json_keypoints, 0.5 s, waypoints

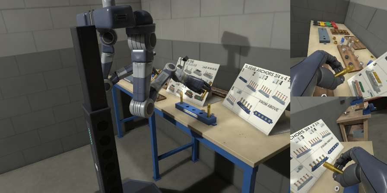R 463 -219 193, 79 0 -62, 0 -100 0, 10, tips 14 34 124, 23 58 125, 6 59 125, -10 43 56, -22 42 51. L 462 306 180, 74 0 -67, 0 -100 0, 10, tips 15 -35 124, 23 -60 125, 7 -59 125, -10 -43 56, -22 -42 51. Base. Camera -352 -1030 595, 43 83 -35, 87 -49 -8
{"right": {"points": [368.3, -219.1, 267.2, 462.5, -204.0, 192.9, 462.6, -233.6, 192.9], "thumb": [14.2, 33.9, 123.9], "index": [23.3, 58.2, 125.3], "middle": [5.8, 58.6, 125.1], "ring": [-9.9, 42.8, 56.1], "little": [-21.9, 42.1, 50.9]}, "left": {"points": [372.6, 306.4, 260.6, 461.7, 291.2, 180.3, 461.7, 321.0, 180.1], "thumb": [15.0, -34.6, 124.4], "index": [23.1, -59.6, 124.9], "middle": [6.6, -59.2, 124.6], "ring": [-10.1, -42.7, 55.8], "little": [-22.0, -41.8, 50.9]}, "base": [0.0, 0.0, 0.000]}

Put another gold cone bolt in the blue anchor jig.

{"right": {"points": [368.6, -219.0, 267.4, 462.7, -208.7, 193.1, 462.8, -228.7, 193.1], "thumb": [16.0, 47.8, 119.1], "index": [22.7, 51.0, 122.5], "middle": [5.5, 52.2, 122.3], "ring": [-10.0, 43.1, 56.1], "little": [-21.6, 42.2, 50.8]}, "left": {"points": [372.8, 306.6, 260.8, 461.9, 296.2, 180.4, 461.9, 316.2, 180.3], "thumb": [17.2, -47.7, 119.3], "index": [22.2, -53.3, 122.8], "middle": [6.1, -53.1, 121.7], "ring": [-10.6, -42.1, 56.2], "little": [-21.6, -41.9, 51.1]}, "base": [-3.9, -94.0, 0.000]}
